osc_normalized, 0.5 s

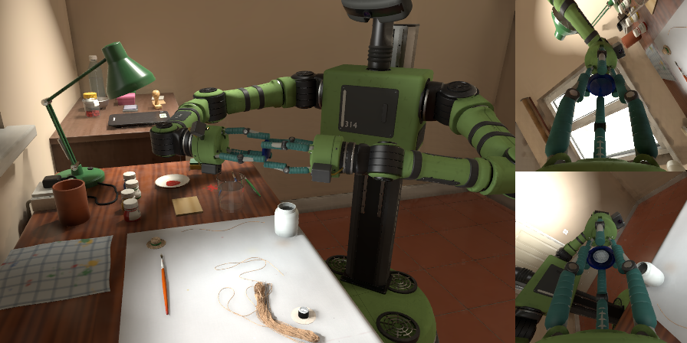R 526 -103 935, -22 98 -1, 92 20 -35, 43. L 523 -88 935, 22 -98 0, 16 4 -99, 45. Camera 1219 288 1202, -80 -47 -37, -50 86 0

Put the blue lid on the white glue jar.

[0.002, -0.001, 0.001, 0.000, 0.000, 0.000, -0.21, 0.000, 0.000, 0.000, 0.000, 0.000, 0.000, 0.42]
